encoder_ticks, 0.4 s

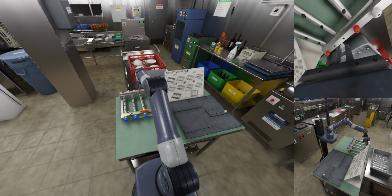R joints -3 62 40 -18 56 -138, 778 -16 143, 39 -24 -89, 51 86 0, 17. Torso joints 591. Base. Camera 23 136 721, 70 -16 -69, -22 -98 0
2010,2755,2506,1840,2683,473,17,591,0,0,2048

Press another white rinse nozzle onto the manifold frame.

2005,2772,2494,1839,2673,470,0,591,0,0,2048
